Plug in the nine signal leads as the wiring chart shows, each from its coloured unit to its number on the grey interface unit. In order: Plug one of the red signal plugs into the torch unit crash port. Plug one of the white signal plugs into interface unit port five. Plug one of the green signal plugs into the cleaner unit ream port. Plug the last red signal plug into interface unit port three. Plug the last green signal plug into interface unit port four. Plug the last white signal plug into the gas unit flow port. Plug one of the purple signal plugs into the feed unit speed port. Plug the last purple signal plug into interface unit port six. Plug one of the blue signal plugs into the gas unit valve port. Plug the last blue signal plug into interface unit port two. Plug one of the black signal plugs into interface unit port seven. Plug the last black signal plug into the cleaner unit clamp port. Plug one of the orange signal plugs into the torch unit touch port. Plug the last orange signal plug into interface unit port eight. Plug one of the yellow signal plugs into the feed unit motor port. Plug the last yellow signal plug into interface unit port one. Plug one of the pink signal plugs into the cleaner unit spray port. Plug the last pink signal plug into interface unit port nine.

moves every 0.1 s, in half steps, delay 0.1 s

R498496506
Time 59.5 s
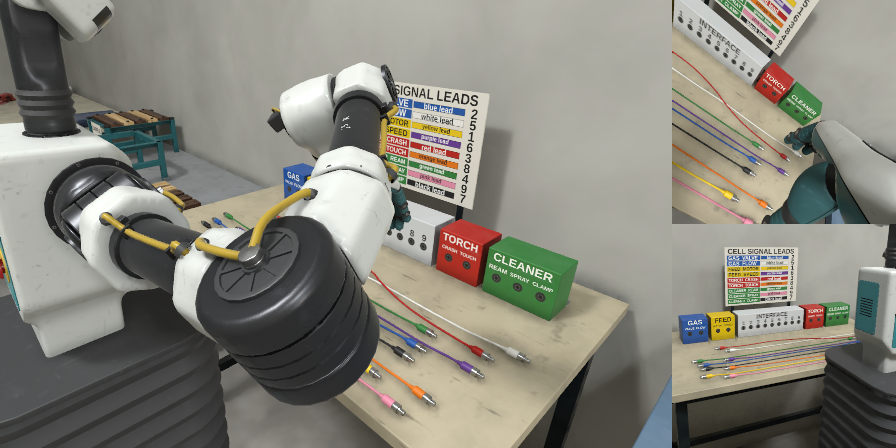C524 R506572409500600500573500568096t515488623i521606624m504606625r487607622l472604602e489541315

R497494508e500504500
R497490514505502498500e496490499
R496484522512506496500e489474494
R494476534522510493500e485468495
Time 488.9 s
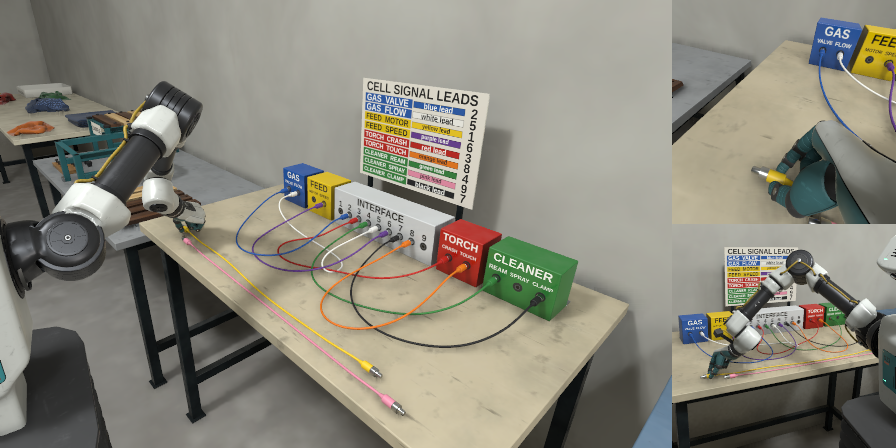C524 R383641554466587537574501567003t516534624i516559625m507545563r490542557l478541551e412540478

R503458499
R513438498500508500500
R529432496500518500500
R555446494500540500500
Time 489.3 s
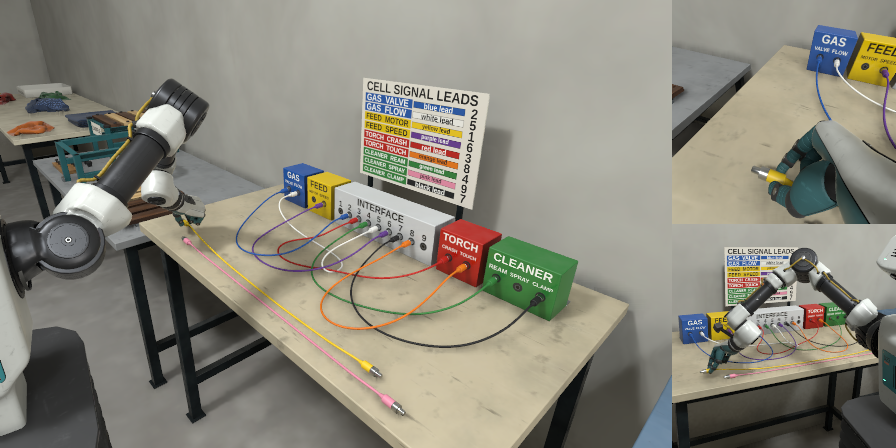C524 R385632554467587538576501565003t516534624i516559625m507545562r490542556l478541551e420538474

R577466492500560500500t501511496i502489496r500501500
R588480492500572500500t501514495i502487495
R592484493500576500500t501516494i503484494
R594484494501576498500t501518494i503482493
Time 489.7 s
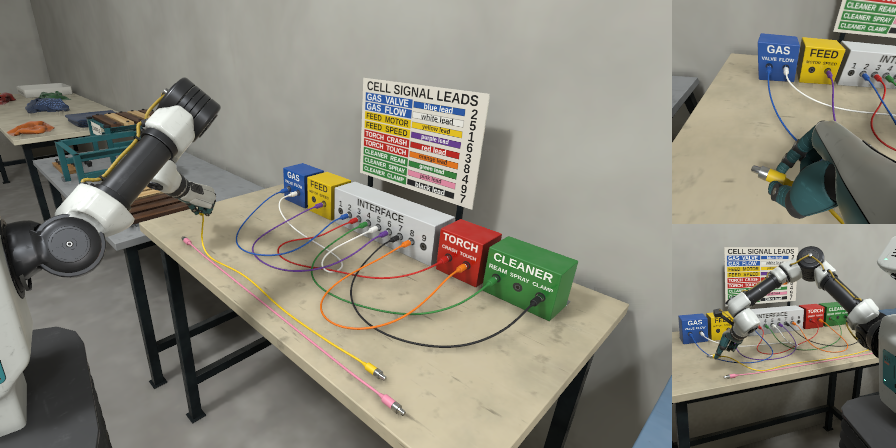C524 R401626553485586548596501529003t517534624i516559625m507545562r490543556l478541551e422538473

R596484494501576498500t501520493i503480492
R594484494501576498500t502522491i504478490
R589484494500574500500
R579484494500564500500
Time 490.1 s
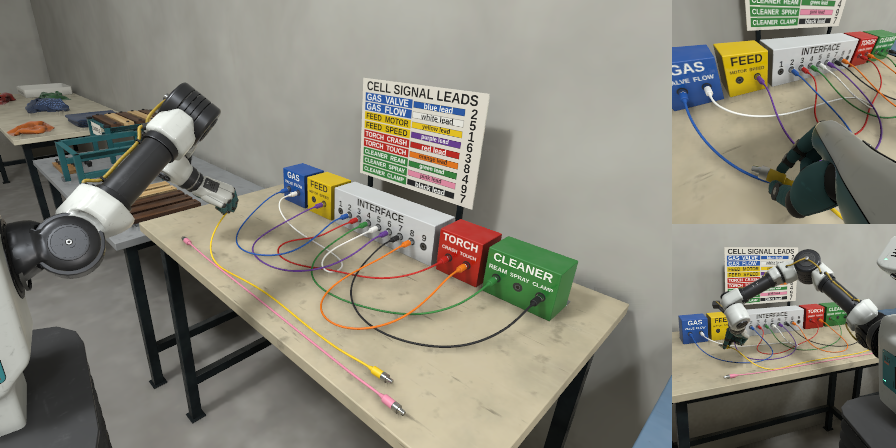C524 R422624552512586549597501476002t517535624i516559625m507545562r490543556l478541551e421542476

R563488495500550500500t501518493i502481492
R538492495501528498500t501511497i500488496
R514494497501512498500t501508498i500490497
hold
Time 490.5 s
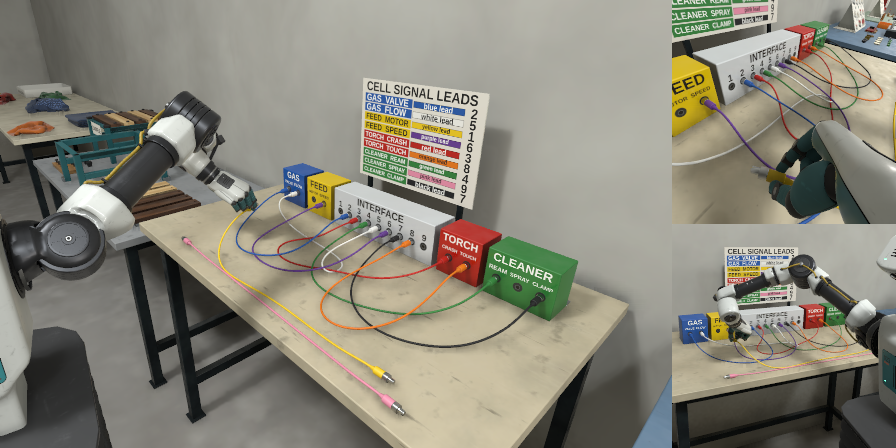C524 R433622552525586544586501449003t516534624i516559625m507545562r490543556l478541551e421545478

hold
Rt501510497
B502498499
B509494497
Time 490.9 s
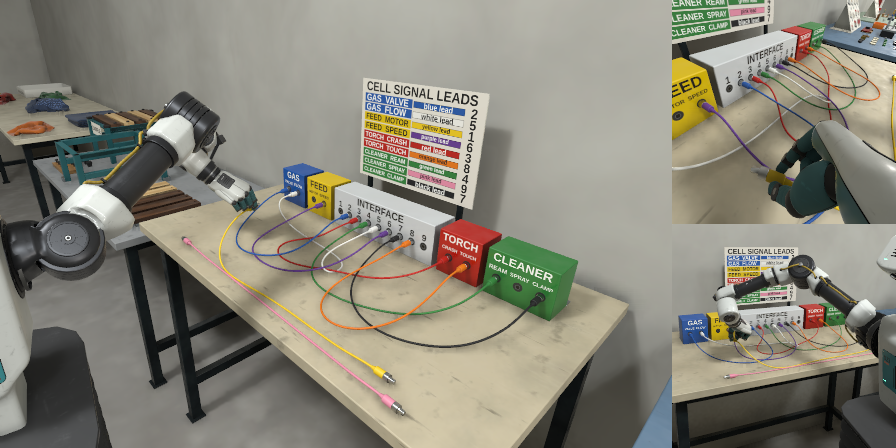C524 R433622552526586543585501448004t517534624i516559625m507545562r490543556l478541551e420545478

B519487494
B529480491
R500502506 B536474488
R501500504498500499500 B541471486
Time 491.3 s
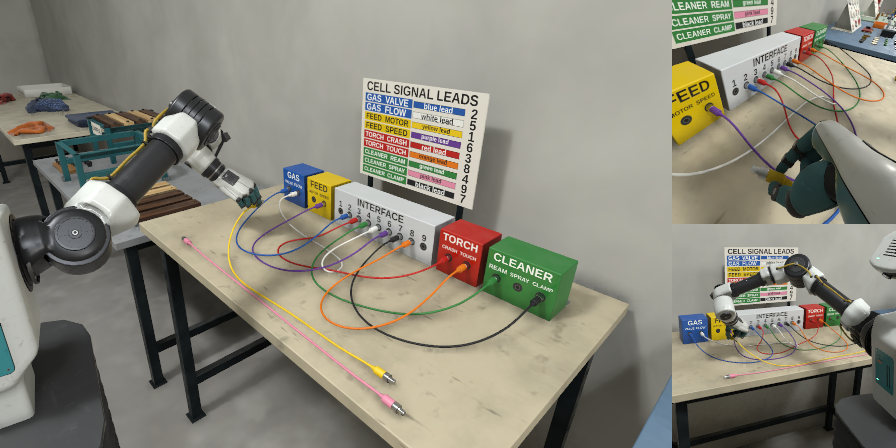C524 R437622560527586543584501446004t517534624i516559625m507545562r490543556l478541551e423545490

B544469486
B543470486
R496492492 B541471486
B535475488
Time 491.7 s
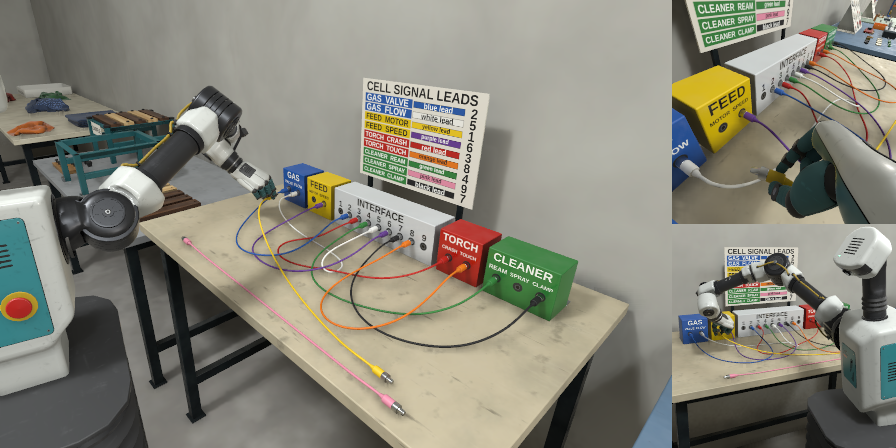C524 R446622580529587541582500443003t516534624i516559625m507545562r490543556l478541551e429545509

B528480491
B518487494
B509494497
hold
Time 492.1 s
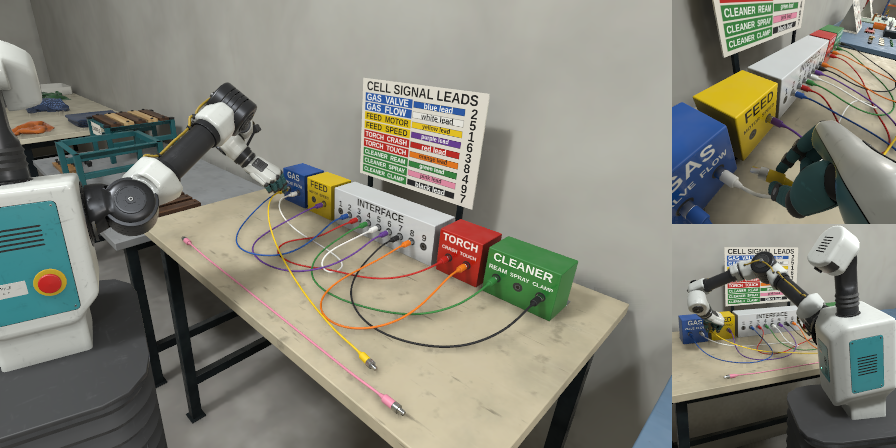C524 R452622591530587540581500441003t516534624i516559625m507545562r490543556l478541551e433545517

hold
hold
hold
R516500485500508500500
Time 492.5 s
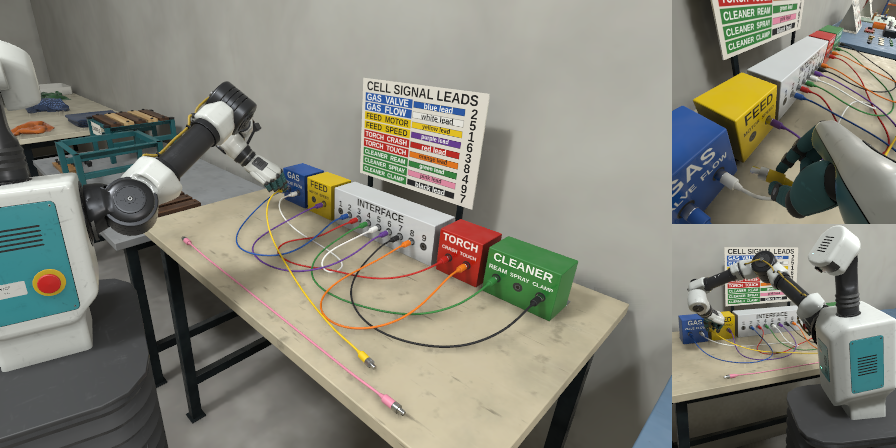C524 R451622590530586541581500441003t516534624i516559625m507545562r490543556l478541551e432545518

R534498465500518500500
R549502452500524500500
R554510451500526500500
R547526475500520500500
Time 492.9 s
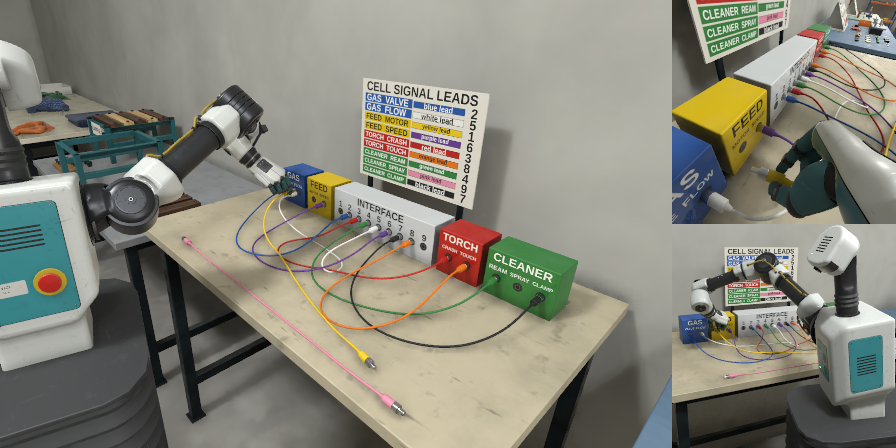C524 R459623583534586537573500431003t516534624i516559625m507545562r490543556l478541551e440548514

R535538504t501511496i501489496
R525536520t501510497i501491497
R520522520t501511496i501489496
R514508509t501513496i502487495
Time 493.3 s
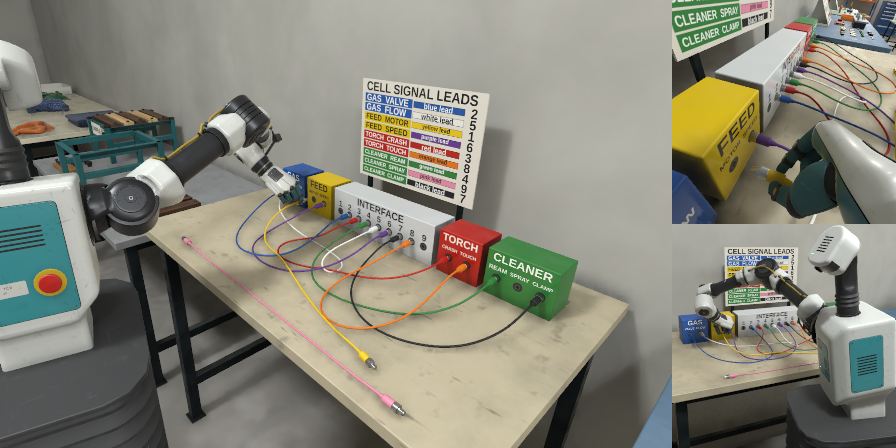C524 R466630584537587534568500427003t517534624i516559625m507545562r490543556l478541551e438553518

Rt501510497i502490497
hold
R497494497
hold
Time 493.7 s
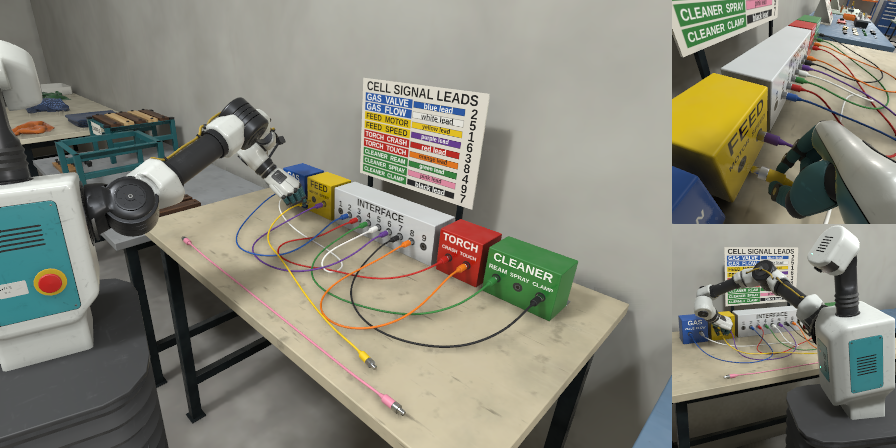C524 R468631585536587534568500427003t517534624i516559625m507545562r490543556l478541551e438554518

hold
R504494499
R509494503
R509494503
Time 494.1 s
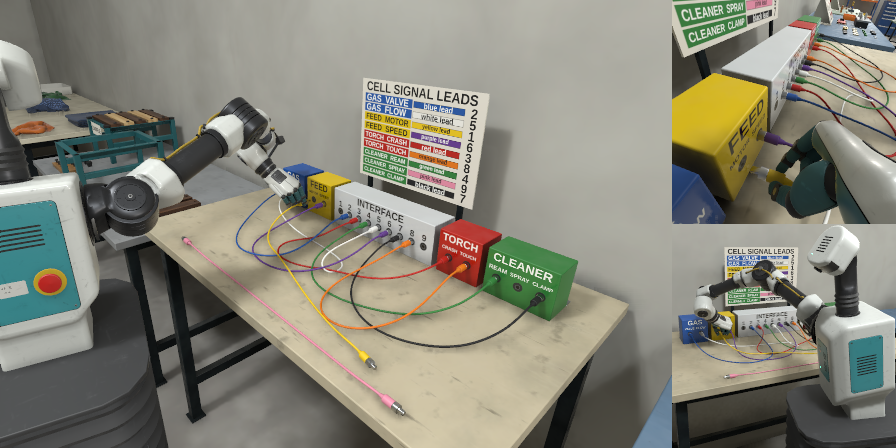C524 R468631586537587534568500427003t517534624i516559626m507545562r490543556l478541551e438554518

R508494503
R506494502
R504496501
hold
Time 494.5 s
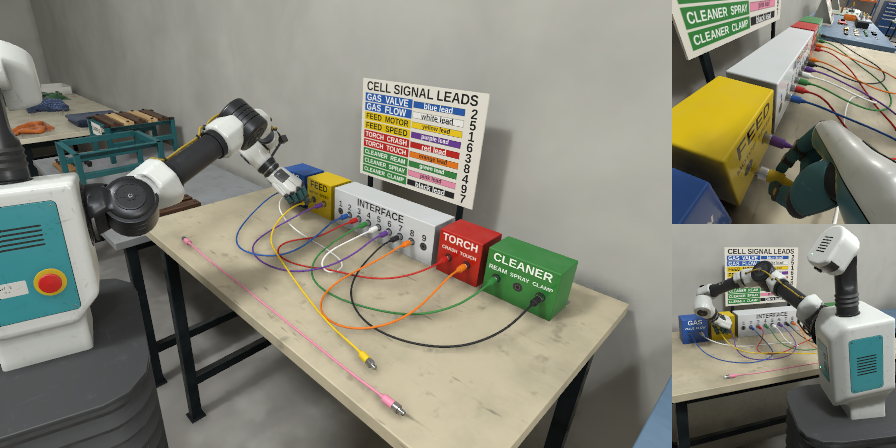C524 R470631587537587534568500427003t517534624i516559626m507545562r490543556l478541551e438554519

hold
hold
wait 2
R498496493
hold
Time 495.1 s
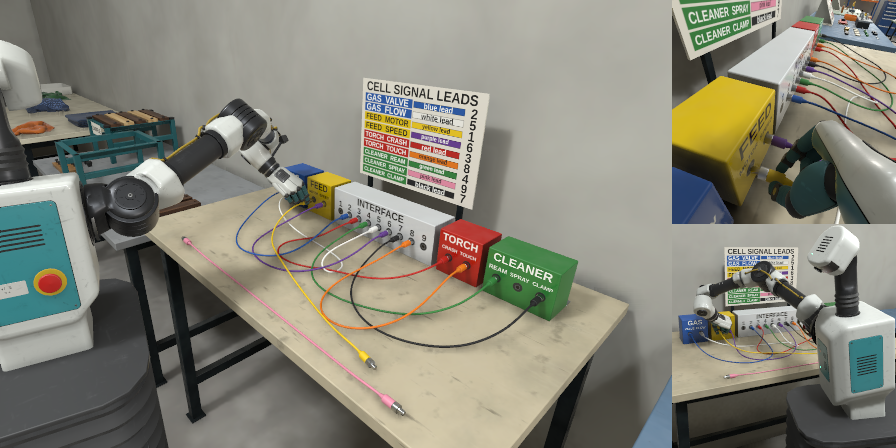C524 R470631587537587534568500427003t517534624i516559626m507545562r490543556l478541551e438554519

hold
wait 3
R501496498
R503496499
R503494499
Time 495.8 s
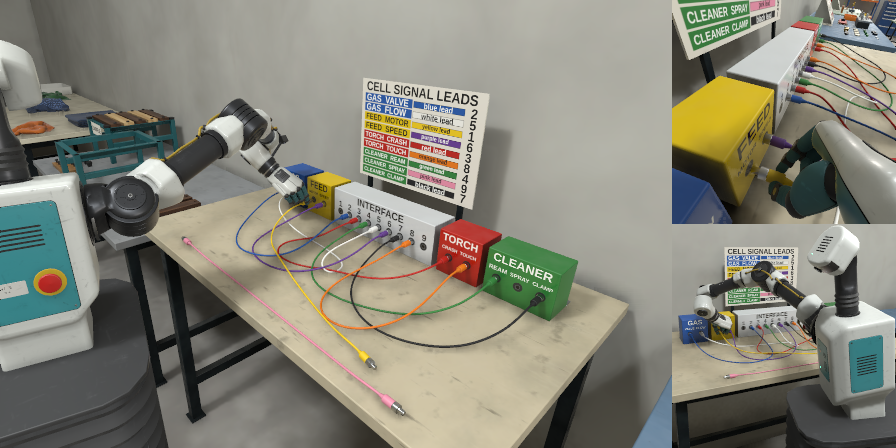C524 R470631587537587534568500427003t517534624i516559626m507545562r490543556l478541551e438555519

R504494499
R504496501
R504496501
hold
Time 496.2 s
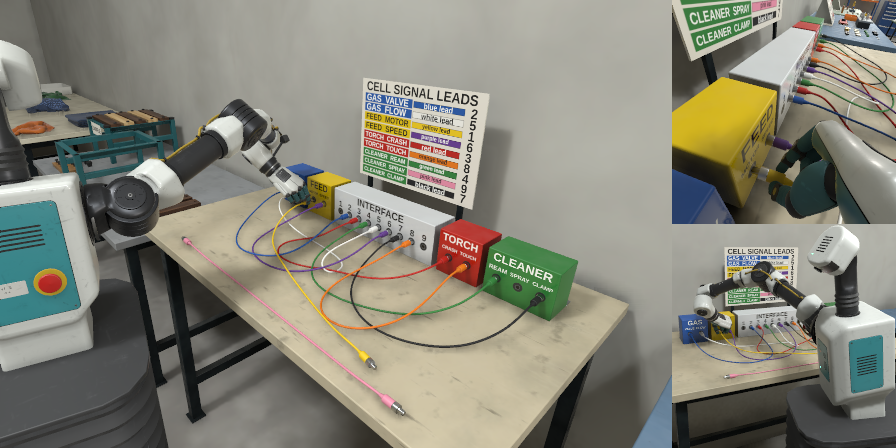C524 R471631587536587534568500427003t516534624i516559626m507545562r490543556l478541551e437555519

Ri501489496
Rt502513496i502486495
Rt502511497i502488496
Rt502509497i502490496
Rt502512496i502488495
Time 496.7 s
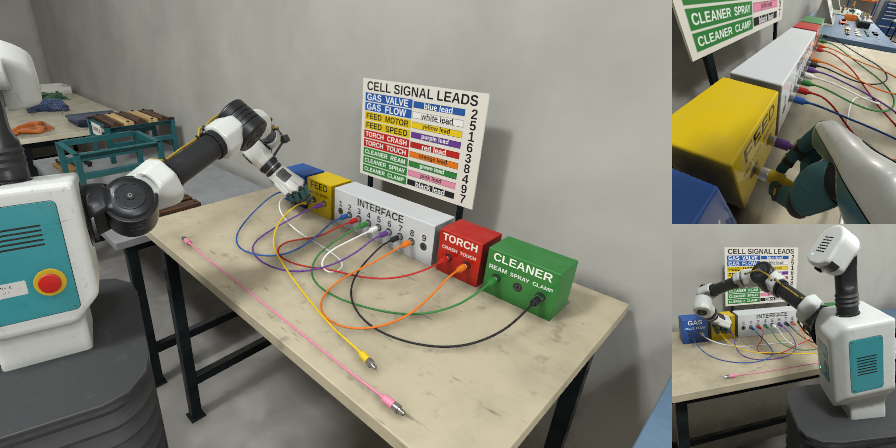C524 R471631588537587534568500427003t516534624i516559625m507545562r490543556l478541551e437555519

R501496498500504500500t503518494i503482493m500500501
R499494502500510500500t503526489i504475488
R498494506500512500500t504529487i505472486
R501496503502504501500t504531485i505468483
